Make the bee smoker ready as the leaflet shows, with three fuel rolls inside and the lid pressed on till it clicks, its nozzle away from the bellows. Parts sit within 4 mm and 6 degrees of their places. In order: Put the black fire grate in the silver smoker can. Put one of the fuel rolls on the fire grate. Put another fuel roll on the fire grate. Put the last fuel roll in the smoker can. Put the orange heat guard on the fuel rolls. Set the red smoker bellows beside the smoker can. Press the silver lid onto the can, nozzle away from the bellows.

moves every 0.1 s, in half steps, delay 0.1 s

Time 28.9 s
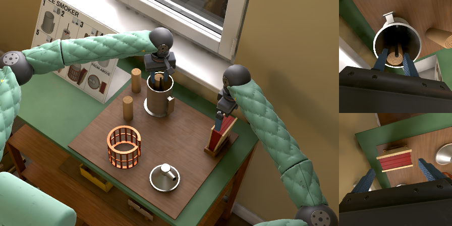C554 R568839489500600500442499418109e613796371 L508852540500600500402500479038e385803505

hold
hold
L498496500500498500514
L498496500500498500506
hold
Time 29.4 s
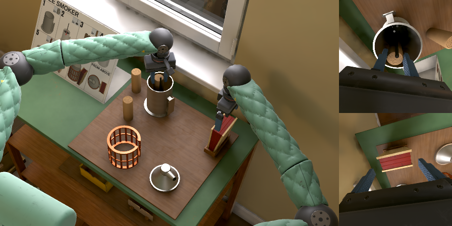C554 R568839489500600500442500418109e613796371 L508852540500600500402500478044e386803505

hold
hold
hold
L498492496
L498484496
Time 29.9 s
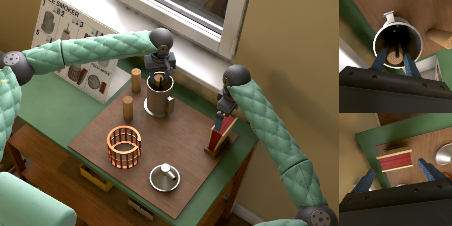C554 R568839489500600500442500418109e613796371 L508852540500600500402500478044e386803505

L496470498
L496458498500500500505
L494450496500498500500
L492446494500494500506
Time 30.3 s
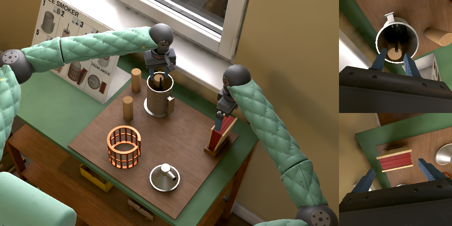C554 R568839489500600500442499418109e613796371 L508846540500600500402500478049e386800505

L488450492500490500500
L484458490500486500500
L476470482500478500500
L468482476500472500503
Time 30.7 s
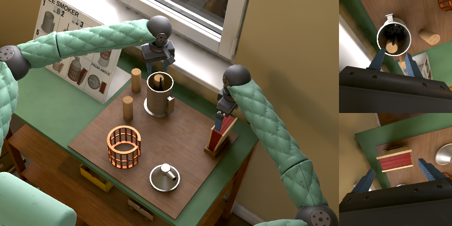C554 R568839489499600500442500418109e613796371 L505836538500600500405500469050e384795504

L462490472500472500500
L458496472500470500500
L458498470500470500500e468500502
L456498470500470500504
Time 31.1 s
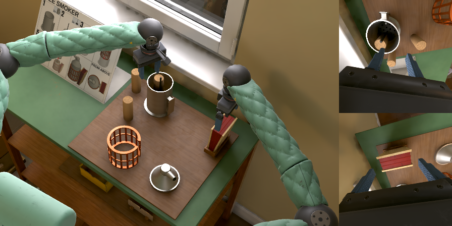C554 R568839489499600500442499418109e613796371 L497835532499600500415500448053e375794505

L458500472500470500500
L458502474498470500500
L458500474498470500500
L458502472500470500503
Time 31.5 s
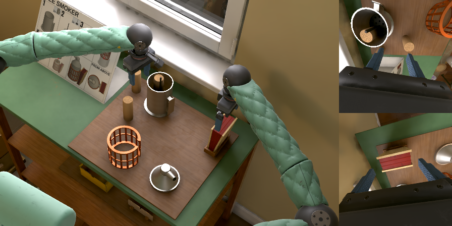C554 R568839489499600500442500418109e613796371 L488835526499600500429500430057e365793505

L462508472500472500500
L466516476498474500500
L472526482498478500500
L480534486500484500500
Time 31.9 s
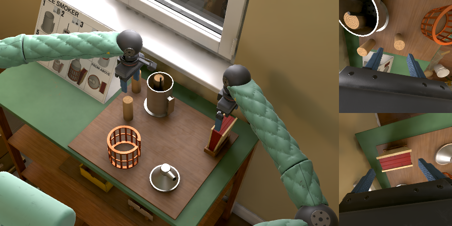C554 R568839489500600500442500418109e613796371 L480840520499600500446500416060e355794504

L484540488500488500500
L486542490500490498500
L490532492500494498500e500518502
L494520496500496500500
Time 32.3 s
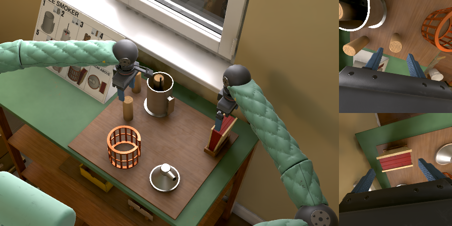C554 R568839489500600500442499418109e613796371 L478849518500600500453500412060e352798504

L496506498
hold
hold
L498502500500500500503
L498508500500500500496
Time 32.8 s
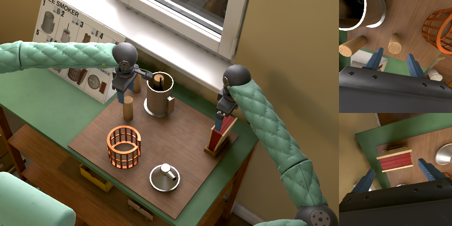C554 R568839489499600500442500418109e613796371 L477850518500600500454500411060e352798504

L498518500
L498526502
L498528502500502500495
L500528500500502500494
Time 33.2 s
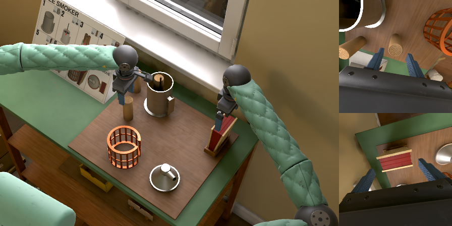C554 R568839489500600500442500418109e613796371 L478854519500600500454500411056e352800504

L500520500
L498510500
hold
hold
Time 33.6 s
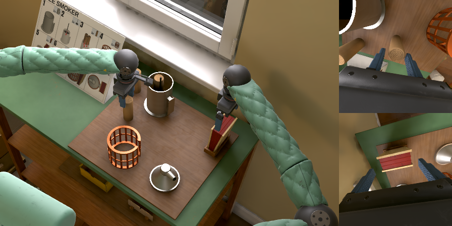C554 R568839489500600500442499418109e613796371 L478859519499600500453499412050e352803505

hold
L498498498500500498495
hold
hold
L498496498500500500495
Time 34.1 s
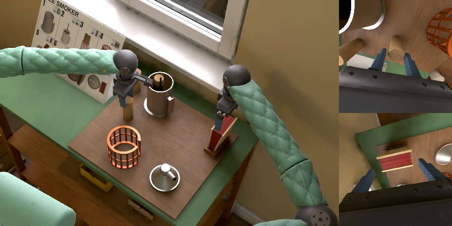C554 R568839489500600500442500418109e613796371 L478859519500600500453500412045e352803505

hold
L498496498500500500495
hold
hold
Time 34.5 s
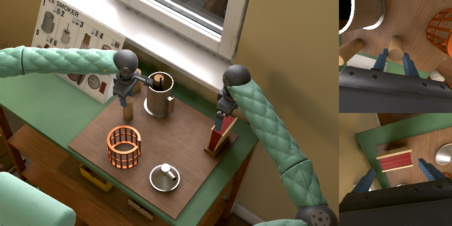C554 R568839489500600500442500418109e613796371 L478859519500600500453500412038e352803505

L496498500500498500495
L496498500500498500495
L498496498500500500504
hold
hold
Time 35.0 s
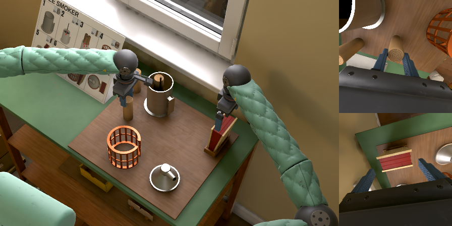C554 R568839489500600500442500418109e613796371 L478859519500600500454499411038e352803505

L496490500
L496478500
L496458500
L496444498
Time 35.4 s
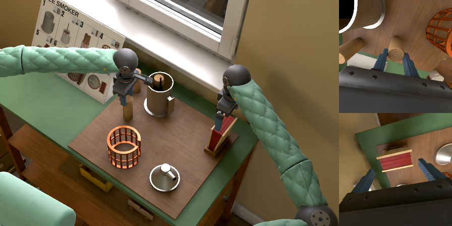C554 R568839489500600500442499418109e613796371 L478856519500600499453499412038e352801504

L500434498
L506428500
L512424502500498500500e530466498
L516420502500496500500
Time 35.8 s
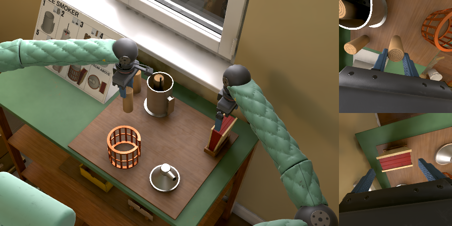C554 R568839489500600500442500418109e613796371 L478844519500600500453500412038e353796504

L520418504500494500500
L522422504500494500500
L524426504500496500500
L526430504500494500500
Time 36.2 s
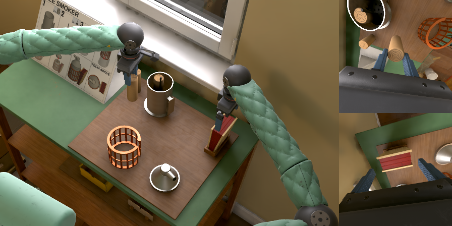C554 R568839489500600500442499418109e613796371 L483827520500600499457499410038e359787503

L538440510502492500500
L548456518502492500500
L562470522500492500500e580486496
L572482524500490498500
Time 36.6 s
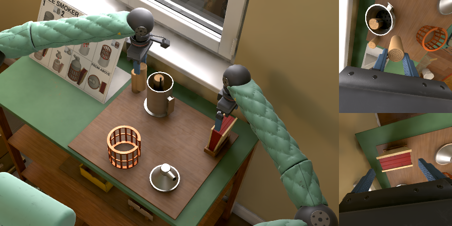C554 R568839489500600500442500418109e613796371 L492814523499600500462499408038e369781502

L574488524502490498500
L568494524502492500500
L554500522502494500500
L536506520
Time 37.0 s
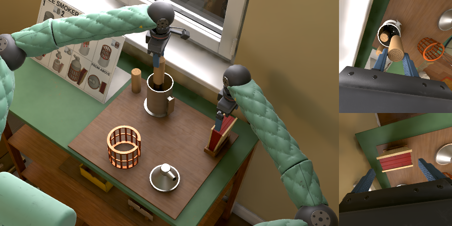C554 R568839489499600500442499418109e613796371 L508812529499600499468499405038e387778500

L518506514
L508504510500500498500
L500502504
hold
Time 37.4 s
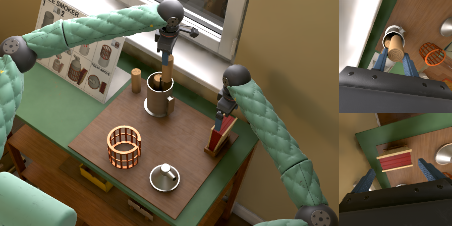C554 R568839489500600500442500418109e613796371 L514813532500600499470499405038e393779499

hold
L498496498
hold
L496498500
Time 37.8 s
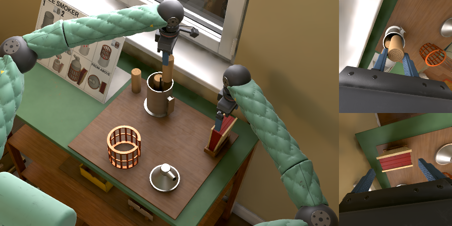C554 R568839489500600500442500418109e613796371 L514814532500600499469499405038e393780500

L496502500
L496508500
L498514500
L498520500
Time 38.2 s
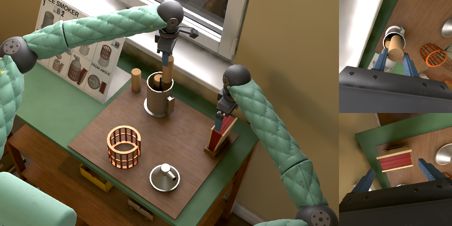C554 R568839489500600500442500418109e613796371 L514816533500600499469499405038e393781500

L498526500
L498528500
L496530500
L494532498
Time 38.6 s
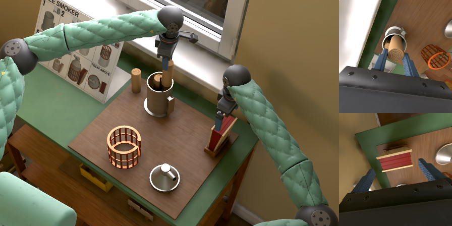C554 R568839489500600500442499418109e613796371 L514822533500600499469499405038e393783501

L494530498
L496520498
L498510500
hold
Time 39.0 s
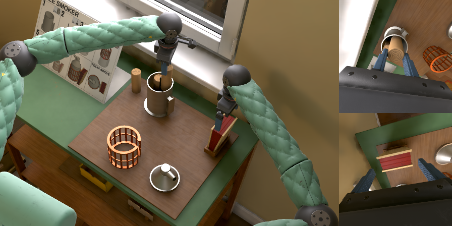C554 R568839489500600500442499418109e613796371 L514828533500600499470499405038e391787502

hold
hold
L498504496
L498510496
L498520498
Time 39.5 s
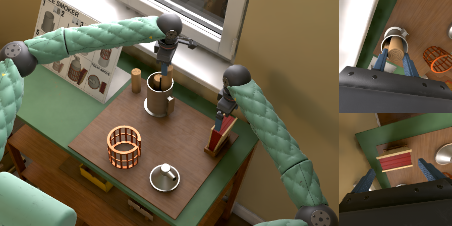C554 R568839489500600500442500418109e613796371 L514829533500600499469499405038e392787502

L498528498
L498538498
L496544498
L496544496
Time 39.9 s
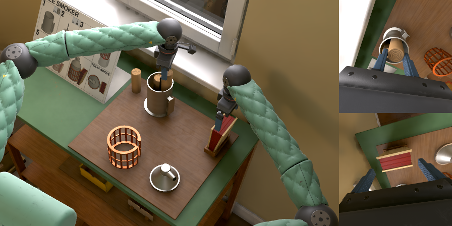C554 R568839489500600500442499418109e613796371 L514836533500600499470499405038e391791503

L498540496
L498526496
L496514496
hold
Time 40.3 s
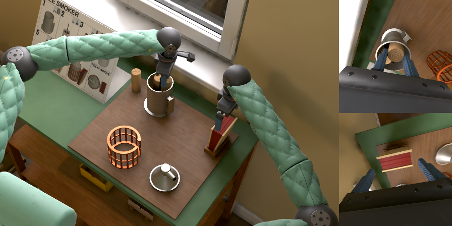C554 R568839489500600500442499418109e613796371 L514845533500600499469499405038e391795504

hold
hold
L498498500
L498500500
L498504500
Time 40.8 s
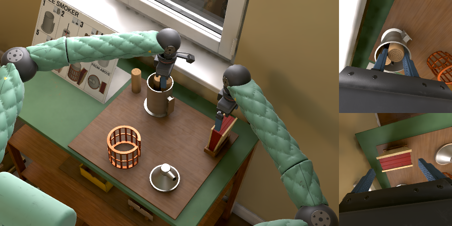C554 R568839489500600500442500418109e613796371 L514846532500600499469499405038e390796504

L498508502
L496512502e516510500
L496514500
L496514498
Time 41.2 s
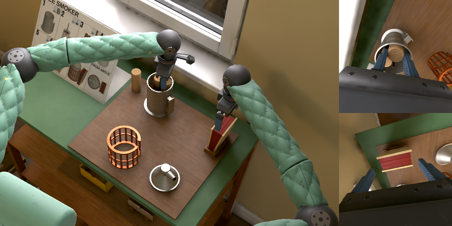C554 R568839489500600500442499418109e613796371 L514848533500600499469499405038e390797504

L496514498
L496508498
L496504498
hold
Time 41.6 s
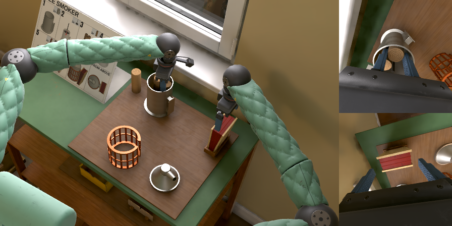C554 R568839489500600500442499418109e613796371 L514852533500600499469499405038e390798504

hold
hold
L498496498500500500515
L498496498500500500506
hold
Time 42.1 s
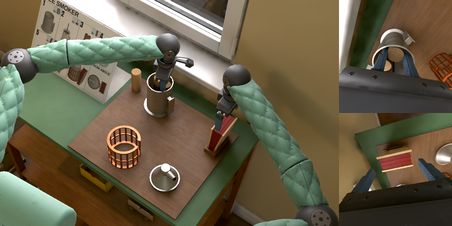C554 R568839489500600500442500418109e613796371 L514852533500600499469499405044e390798504

L498498498500500500495
hold
hold
L496496500500500500496
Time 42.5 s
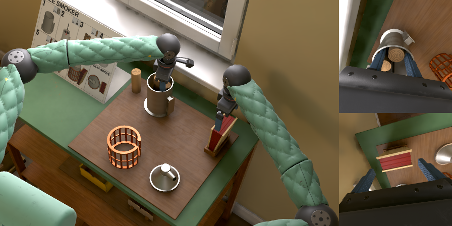C554 R568839489500600500442500418109e613796371 L514853533500600499469499405048e390798504

hold
hold
L498496498500500498506
hold
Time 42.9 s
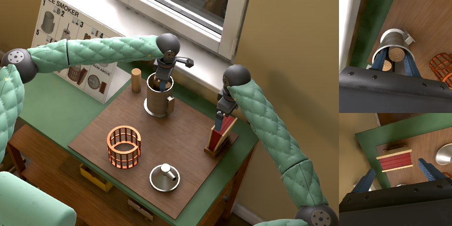C554 R568839489500600500442500418109e613796371 L513852533500600499469499405044e390798504

hold
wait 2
L498492498
L498484498
L498470498
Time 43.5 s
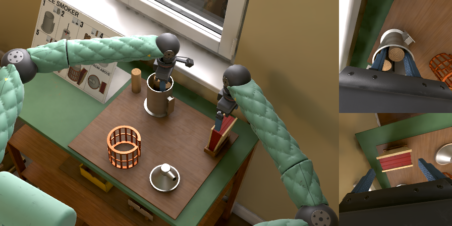C554 R568839489500600500442499418109e613796371 L514852533500600499469499405044e390798504

L496458498500500500505
L494450498
L492448500500502500507
L486448506500504500500
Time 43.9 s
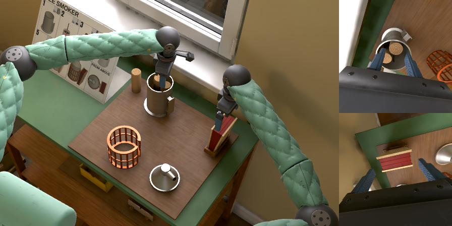C554 R568839489500600500442500418109e613796371 L513843533500600499469499405051e390794504

L478456512500508500500
L462474522500512500500
L450490530500514500505
L446498536500516500500
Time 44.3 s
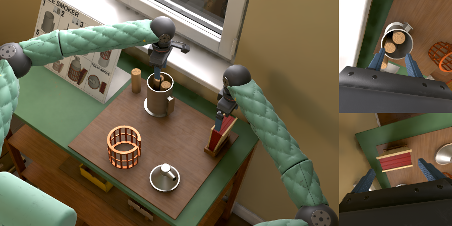C554 R568839489499600500442500418109e613796371 L507836537500600499463499407056e386791503

L446500538500516500500
L450502538500518500500
L452504536502516500504
L458510528502514500500
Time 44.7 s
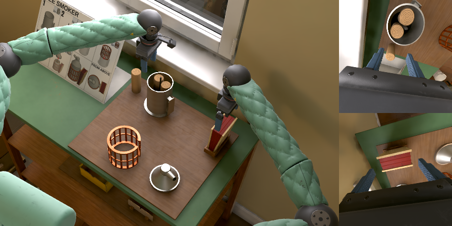C554 R568839489500600500442500418109e613796371 L496837546500600499451499413060e377793504

L464516522500510500500
L472526518500508500500
L478534514
L482538510500504500500
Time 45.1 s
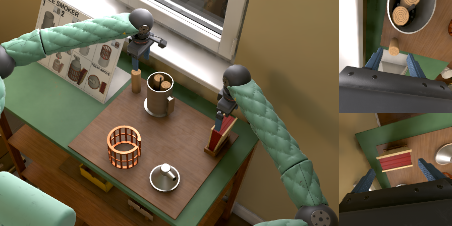C554 R568839489500600500442500418109e613796371 L489842551500600500445500417060e372795505

L486534508
L490524504500502500500
L494512502
L496504500
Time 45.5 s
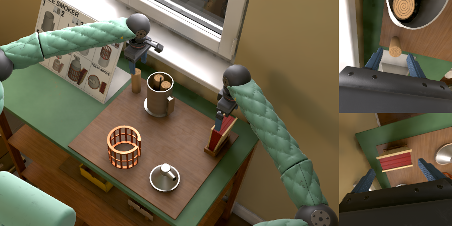C554 R568839489500600500442499418109e613796371 L487849552500600499443499418060e369800506

hold
hold
hold
L496502498500500500503
L496508498500500500496
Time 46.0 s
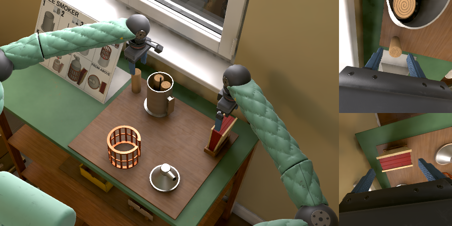C554 R568839489500600500442500418109e613796371 L487850553500600500443499418060e369800506

L496518496e514512502
L496526496
L494530496500500500495
L494532498500500500494
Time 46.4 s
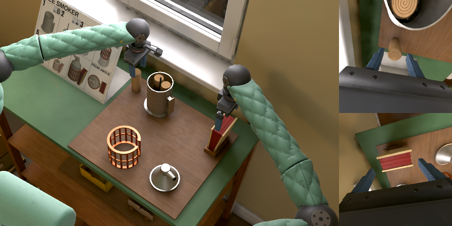C554 R568839489500600500442500418109e613795371 L487855552500600500443499418051e369801506

L496522500
L496512500
hold
hold
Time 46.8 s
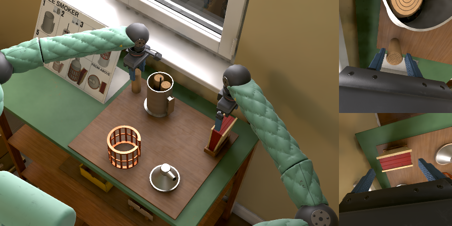C554 R568839489500600500442499418109e613795371 L486860552499600499443499418050e368804506

hold
L498498498500500500495
hold
hold
L498496500500500500495
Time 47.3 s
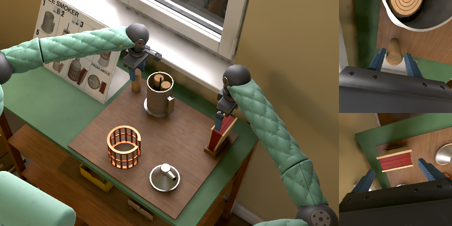C554 R568839489500600500442500418109e613795371 L486860552499600499443499418045e368804506

hold
L498496498500500498495
hold
L496496498500500500495
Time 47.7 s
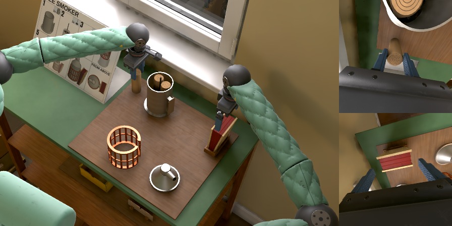C554 R568839489499600500442499418109e613795371 L486860552500600499443499418038e368804506

hold
L498498498500500500495
hold
hold
Re496514514 L498488498
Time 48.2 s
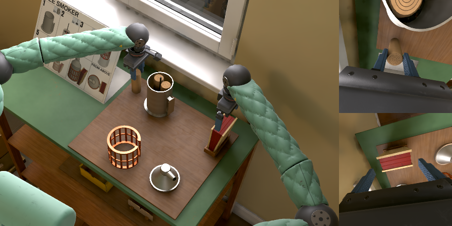C554 R568839489500600500442500418109e613795371 L486860552500600499443499418038e368804506

L500476496
L502456496
L504434496
L504422494502496500500
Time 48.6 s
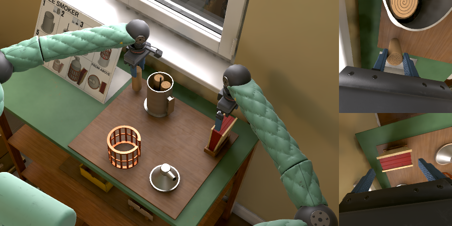C554 R568839489500600500442499418109e613797371 L487853552500600499443499418038e368803506

L504422494502492500500
L506422494500490500500
L506430494498486500500
L508436490500478500500
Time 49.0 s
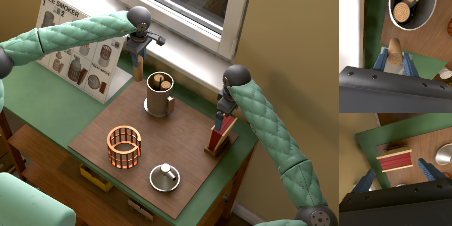C554 R568839489500600500442500418109e613797371 L489837551500600500448499414038e370795505

L508444486500470500500
L506446482500466500500
L504446482500464500500
L504452484500464500500
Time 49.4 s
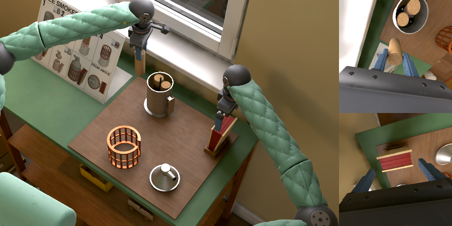C554 R568839489500600500442499418109e613797371 L491825548500600499470499405038e373788504

L504458486500464500500
L506462484500464500500
L508466484500464500500
L510470484500464500500e526484494
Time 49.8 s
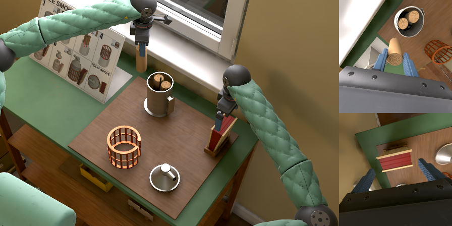C554 R568839489500600500442499418109e613797371 L493816545500600499496499400038e375783502

L514474482500464498500
L516480478502464498500
L520484474500464500500
L524490472500464500500
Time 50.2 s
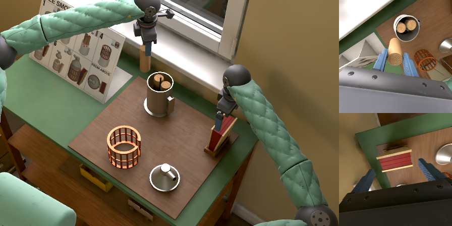C554 R568839489500600500442500418109e613796371 L496812541500600500524500403038e377779501

L526494470500464500500
L522496468500464500500
L520498468500464500500
L518502474500466500500
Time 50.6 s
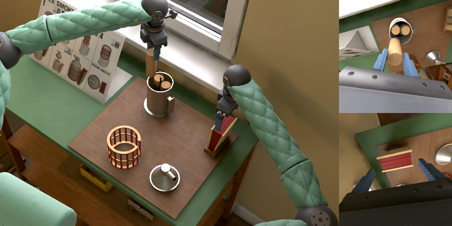C554 R568839489499600500442499418109e613796371 L502811534500600500550500413038e381776500

L514504482500470500500
L508506490500478498500
L506506494500486498500
L502504498
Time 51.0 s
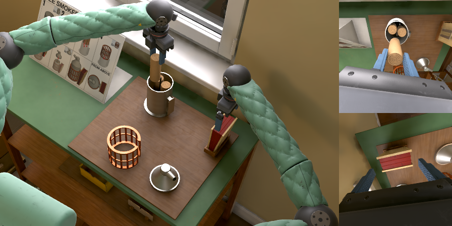C554 R568839489499600500442499418109e613796371 L506813531500600500566500425038e384776499

hold
hold
hold
L496500498
L494504498
